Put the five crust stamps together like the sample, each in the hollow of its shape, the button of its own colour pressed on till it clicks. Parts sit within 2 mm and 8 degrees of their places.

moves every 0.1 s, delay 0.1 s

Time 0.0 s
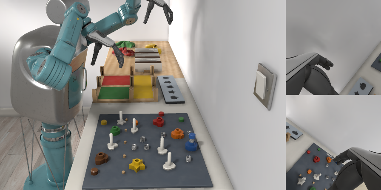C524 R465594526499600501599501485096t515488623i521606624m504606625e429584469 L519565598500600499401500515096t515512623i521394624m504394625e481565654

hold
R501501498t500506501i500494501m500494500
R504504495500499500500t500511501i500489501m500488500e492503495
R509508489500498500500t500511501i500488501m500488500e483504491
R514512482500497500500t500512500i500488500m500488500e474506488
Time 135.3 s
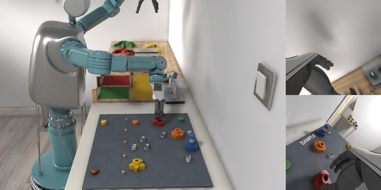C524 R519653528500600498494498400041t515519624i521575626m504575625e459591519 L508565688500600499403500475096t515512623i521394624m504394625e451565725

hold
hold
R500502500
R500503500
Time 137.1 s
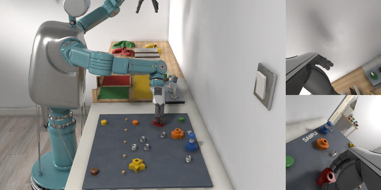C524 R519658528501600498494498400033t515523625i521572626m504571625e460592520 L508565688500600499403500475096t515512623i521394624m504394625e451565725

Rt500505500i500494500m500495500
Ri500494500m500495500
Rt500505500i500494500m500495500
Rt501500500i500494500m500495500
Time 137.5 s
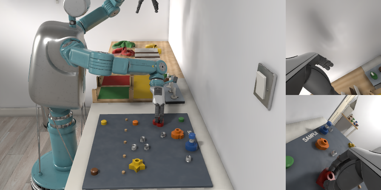C524 R519657528501600498494498400022t515528625i521565626m504566625e460592520 L508565688500600499403500475096t515512623i521394624m504394625e451565725

Rt500499500i500498500m500495500
Rm500495500
Rm500495500
Rm500495500
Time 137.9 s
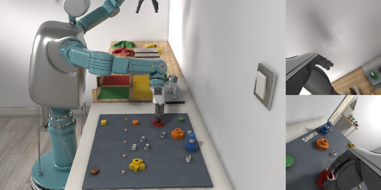C524 R519657528501600498494498400019t515527625i521562626m504560625e460592520 L508565688500600499403500475096t515512623i521394624m504394625e451565725

R500499500t500504499i500497499m500500499
R499497500t501508498i500495498m501500499
R500491500t501509498m501499499
R500484499
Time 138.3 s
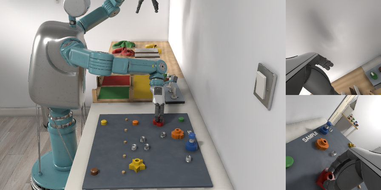C524 R519657528501600498494498400017t515528624i521561625m504559625e460592520 L508565688500600499403500475096t515512623i521394624m504394625e451565725

R501478502i499496499
R502473506500499500500
R504470515500497500500t500507499
R505470525500495500500
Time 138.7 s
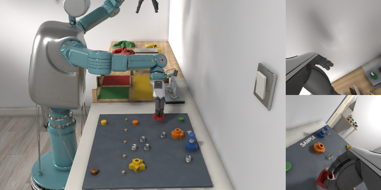C524 R519647530501600498495498400017t515528624i521562625m504559625e460589520 L508565688500600499403500475096t515512623i521394624m504394625e451565725

R506475529500491500500
R506485528500487500500
R505494525500484500500e505492506
R504497523500483500500
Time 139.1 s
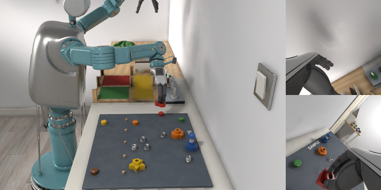C524 R522638541501600498510498400017t515529625i521562625m504559626e463585523 L508565688500600499403500475096t515512623i521394624m504394625e451565725

R504498522500483500500
R504499522500483500500
R505500522500482500500
R505499522500482500500t501507498i500495499m500497499
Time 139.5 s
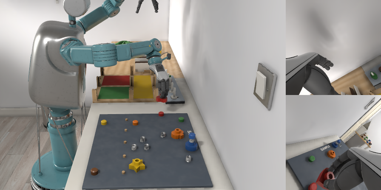C524 R523637551502600498534497406017t515529625i521562625m504559626e464584524 L508565688500600499403500475096t515512623i521394624m504394625e451565725

R505499522500483500500t501508498
R504499522500483500500
R504500522500483500500
R504500522501483500500m500497498
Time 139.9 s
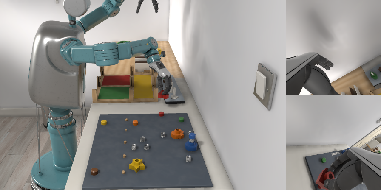C524 R525637560502600498556497418017t515529625i521562626m504559626e465583525 L508565688500600499403500475096t515512623i521394624m504394625e451565725

R505500522501482500500e502496503
R504500523500482500500
R503500523500483500500
R504500524500483500500
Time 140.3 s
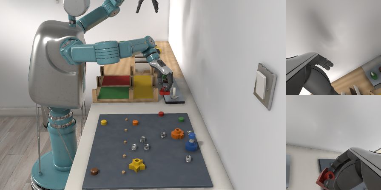C524 R527637569502600498575497434016t515529625i521562626m504559625e466582527 L507565688501600499403500475096t515512623i521394624m504394625e450565725

R506499524500482500500
R505498523500482500500
R505498522501483500500
R505498521501483500500e502497503
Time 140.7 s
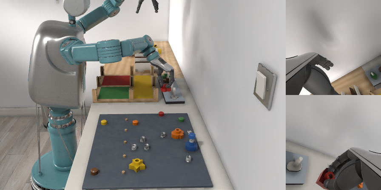C524 R529637579502600499590497456016t515529625i521562626m504559625e468582529 L508565688500600499403500475096t515512623i521394624m504394625e450565725

R505498521500483500500
R504497522500483500500
R503498522501483500500
R504499522501482500500
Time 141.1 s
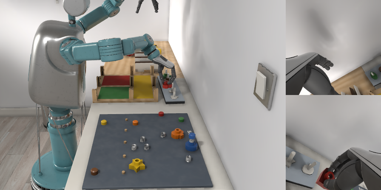C524 R531636588502600500598498479016t515529625i521562626m504559625e470581530 L508565688500600499403500475096t515512623i521394624m504394625e450564725

R504499521500482500500
R504498521500483499500e503496505
R504497522501483499500
R504498523500483500500i500494498m500498499
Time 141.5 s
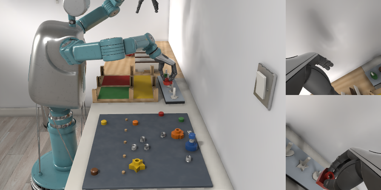C524 R533635597503600500600497504016t515529625i521562626m504559625e471580533 L508565688500600499403500475096t515512623i521394624m504394625e451565725

R504498523500483500500t501508498
R505499522501483500500
R505500521501483500500
R505500520500484500500t501506499i499496499m500498500
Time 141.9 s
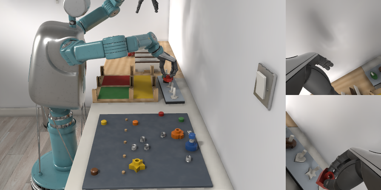C524 R535635606502600501596497529016t515529625i522561625m504559625e474580536 L507565688501600499403500475096t515512623i521394624m504394625e451565725

R504499520500485500500
R503499519500486500500
R503499517501487500500e506498509
R504499516501488500500
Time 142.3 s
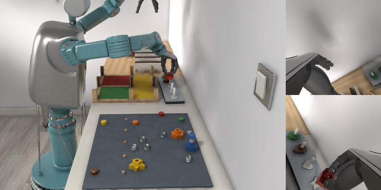C524 R537635615502600501587498548017t515529625i521561626m504559625e477579540 L508565688500600499403500475096t515512623i521394624m504394625e451565725

R503499515500488500500
R503500515500489500500
R504499516500491499500
R503500519501492500500
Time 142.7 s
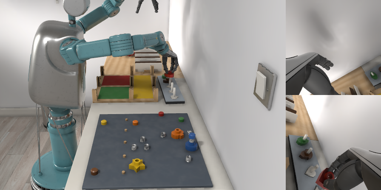C524 R538634621502600502578497562017t516529625i521561626m504559625e480580544 L508565688500600499403500475096t515512623i521394624m504394625e450565725

R503502521501494500500
R504504521500495500500
R503507517500496499500
R501509511
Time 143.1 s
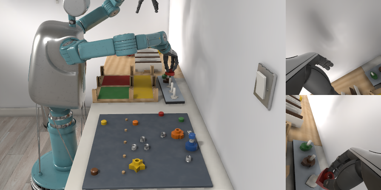C524 R540635630502600502572497569017t516529625i521561626m504559625e484581550 L508565688500600499403500475096t515512623i521394624m504394625e450565725

R500512506500499500500e503501506
R500512503
R500510501
R501509500t499506498
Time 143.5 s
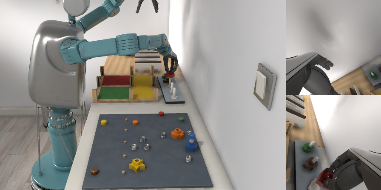C524 R540640632502600502571497570017t516529625i521561626m504559625e485582552 L508565688500600499403500475096t515512623i521394624m504394625e450564725

R501507499
R500505499
R500502499
hold
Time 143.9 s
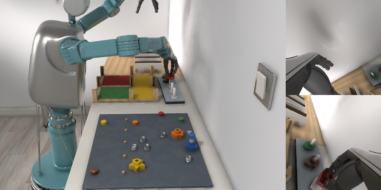C524 R540643632502600502571497570017t514529624i521561626m504559626e485583552 L508565688500600499403500475096t515512623i521394624m504394625e450564725

hold
R500500500
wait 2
R500501500
R501503500500501500500
R501504500500502501500t502506499i500496499
R501504500500502501500
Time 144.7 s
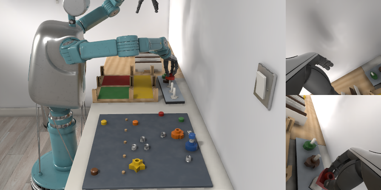C524 R540643632502600502572497569017t514528624i521561625m504559626e485583552 L508565688500600499403500475096t515512623i521394624m504394625e450564725

R501504500
R501504499
R500504499
R500503500
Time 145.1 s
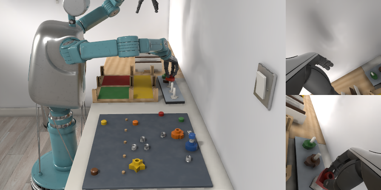C524 R541645632501600502573498568017t516529624i522561626m504559625e485584552 L508565688500600499403500475096t515512623i521394624m504394625e450564725

R500503500
R500503500
R500504499
R500503500
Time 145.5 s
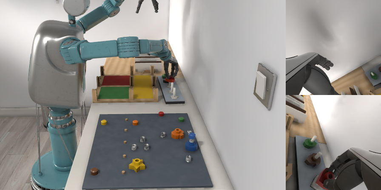C524 R541646632501600502573498568017t516529624i522561626m504559625e486585552 L508565688500600499403500475096t515512623i521394624m504394625e450564725

hold
hold
hold
R499502500500499500500
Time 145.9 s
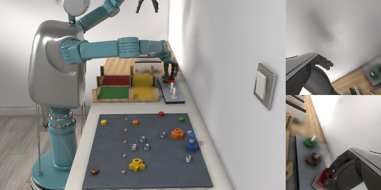C524 R541647632501600502573498568017t516529624i522561626m504559625e486585553 L508565688500600499403500475096t515512623i521394624m504394625e450564725

R499504500500498500500t499506499
R499506500500497500500
R499507501500497501500
R499509502
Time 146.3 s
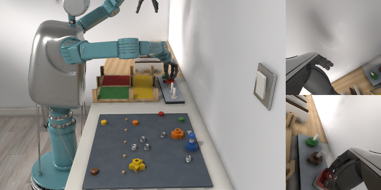C524 R540649632500600502571498571017t515528625i522561626m504559626e486586553 L508565688500600499403500475096t515512623i521394624m504394625e450564725

R499510502
R499510501
R500508501
R500506500
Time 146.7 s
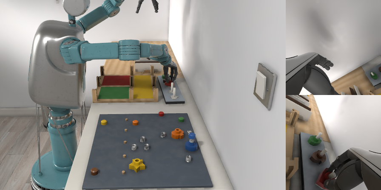C524 R540653632500600502570498571017t514528625i522561626m504559626e487588553 L508565688500600499403500475096t515512623i521394624m504394625e450564725

R501504500t501507498m500498499
R500503499
R500503499
R500503499
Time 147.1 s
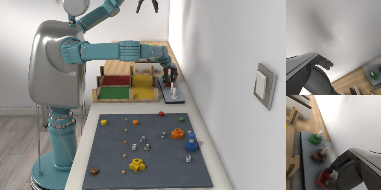C524 R540655632500600502570498571016t515529624i522561626m504559625e487589553 L508565688500600499403500475096t515512623i521394624m504394625e450564725

R500503500
R500502500
R501502500
hold
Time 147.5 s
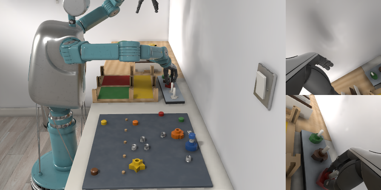C524 R540655632500600503570498571016t515529624i522561626m504559625e487589553 L508565688500600499403500475096t515512623i521394624m504394625e450564725

Ri499495499
Rt501508498i499495498
Rm501497498
hold
Rt501504499i500497499m500499499
Rt499500500i500500501m499500500
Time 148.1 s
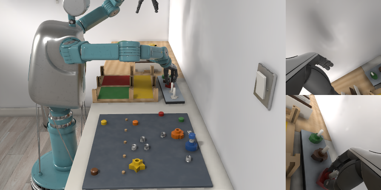C524 R540656632500600502570498571017t515529624i521562626m504559625e487589553 L508565688500600499403500475096t515512623i521394624m504394625e450564725

Rt500499500i500501500m499501500
Rt500498500i500502500m500502500
Rt500498500i500503500m500503500
Rt500497500i500503500m500503500
Rt500492500i500511500m500511500
Rt500489500i500516500m500513500
Rt500492500i500516499m501511500
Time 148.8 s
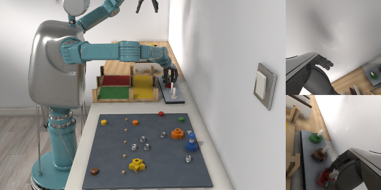C524 R540656632500600503570498571030t515522624i521568625m503567625e487589553 L508565688500600499403500475096t515512623i521394624m504394625e450564725

R500500500t500497500i499512499
Rt500501500i500502500e500496501
Ri500496501
R500499500i500494501
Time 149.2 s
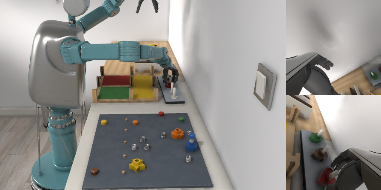C524 R540656632500600502570498571045t515518624i521581625m504575625e487588554 L508565688500600499403500475096t515512623i521394624m504394625e450565725

R500496500
R500492500
R501489500
R501484500
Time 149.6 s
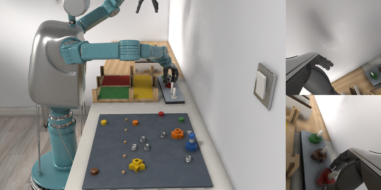C524 R540654632500600503570498571042t515518624i521576626m504575625e486587553 L508565688500600499403500475096t515512623i521394624m504394625e450564725

R501480500
R500478499
R500480500
R500486500
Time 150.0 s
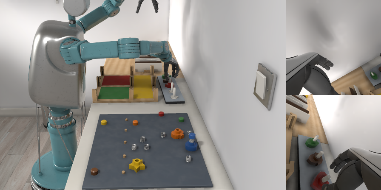C524 R541645632500600503570498571042t515518624i521576626m504575625e486584552 L508565688500600499403500475096t515512623i521394624m504394625e450565725

R500491501
R500495501
hold
hold
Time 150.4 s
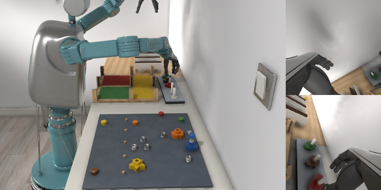C524 R541642632500600502570498571042t515518624i521576626m504575625e485583552 L508565688500600499403500475096t515512623i521394624m504394625e450565725

hold
R499499497
R498498494500501500500
R496495487500503500500e494494490
R495493481500505500500
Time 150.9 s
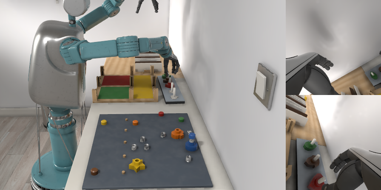C524 R540641630500600502571498570042t515518624i521576626m504575625e484582550 L508565688500600499403500475096t515512623i521394624m504394625e450564725

R494492473500507500500
R492494465500508500500
R489497456500508500500
R487499449500509500500
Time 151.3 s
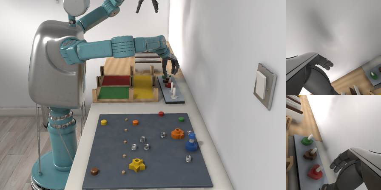C524 R537639618501600503578498563042t515518624i521576626m504575625e477582538 L508565688500600499403500475096t515512623i521394624m504394625e450565725

R486500446499510500500e469506462
R487500447499511501500
R486499447500511501500
R485500446500511501500
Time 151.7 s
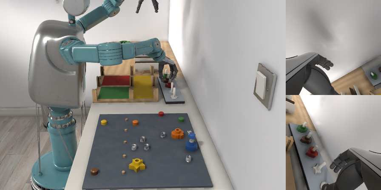C524 R531638596501600502586498551042t515518624i521576626m504575625e463586523 L507565688501600499403500475096t515512623i521394624m504394625e450564725

R485499446500510500500
R486498448499510500500
R488498448499511500500
R489499447499511501500
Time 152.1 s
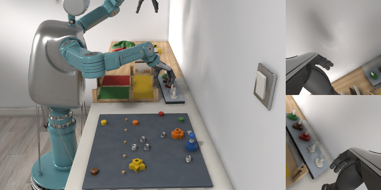C524 R525638574502600502593497537042t515518624i521575626m504575625e447595512 L508565688500600499403500475096t515512623i521394624m504394625e450564725

R489500446500511501500e465525488
R488501446500510500500
R487501447500510500500
R487499447499511500500e469520496
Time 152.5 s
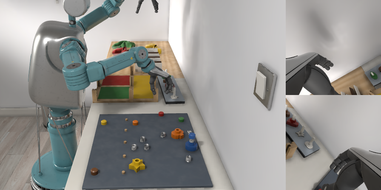C524 R520638551502600502597497523042t515518624i521575626m504575625e432604508 L508565688500600499403500475096t515512623i521394624m504394625e451565725

R487500446499511500500
R488501445499511500500
R488503444500511501500e479514501
R488503445500511501500
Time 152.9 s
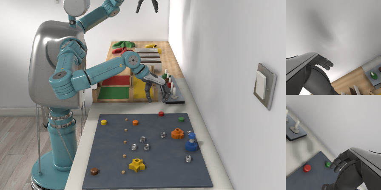C524 R515638528502600501600497507042t515518624i521575626m504575625e421612508 L508565688500600499403500475096t515512623i521394624m504394625e450565725

R488502446499510500500
R488502446499511500500e488508501
R487502446499511500500
R486502447500511500500
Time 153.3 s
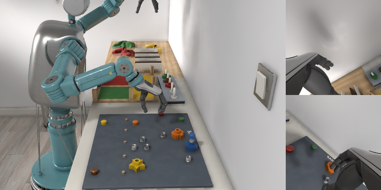C524 R510639505502600501600498491042t515518624i521575626m504575625e416615508 L508565688500600499403500475096t515512623i521394624m504394625e451565725

R487500450500510500500e495502501
R487499454499509500500
R489499459499509500500
R490499461499509500500
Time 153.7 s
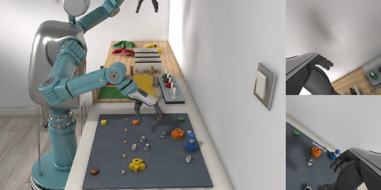C524 R504639485503600501598498478042t515518624i521575626m504575625e414615508 L507565688501600499403500475096t515512623i521394624m504394625e450565725

R491498461499508500500e505498499
R491499462499508500500
R492501465500507500500
R492504469500506500500
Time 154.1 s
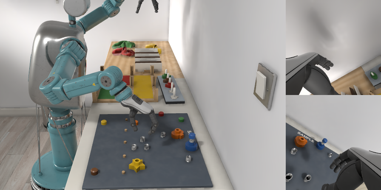C524 R500639469503600501594498467042t515518624i521575626m504575625e416614508 L508565688500600499403500475096t515512623i521394624m504394625e451565725

R492507473499504500500
R493511475499503500500
R495512478499503500500
R495512481
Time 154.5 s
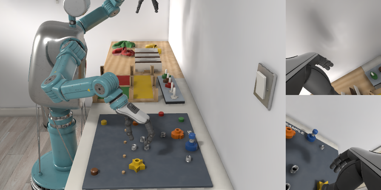C524 R497642458503600501592498461042t515518624i521575626m504575625e418612508 L508565688501600499403500475096t515512623i521394624m504394625e451565725

R496513486
R498515490500501500500
R499514495
R500512499e501506501
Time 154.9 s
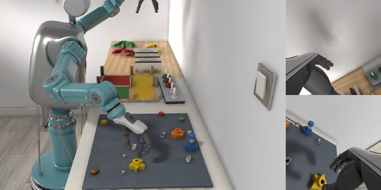C524 R496648452503600500591498460042t515518624i521575626m504575625e419613508 L508565688500600499403500475096t515512623i521394624m504394625e451565725

R500510500
R500509500
R500506499
R500503499
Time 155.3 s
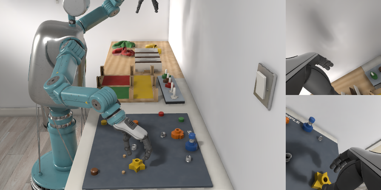C524 R496652452503600500591498460042t515518624i521575626m504575625e419614508 L508565688500600499403500475096t515512623i521394624m504394625e450565725

hold
hold
hold
R501501500
R500503501
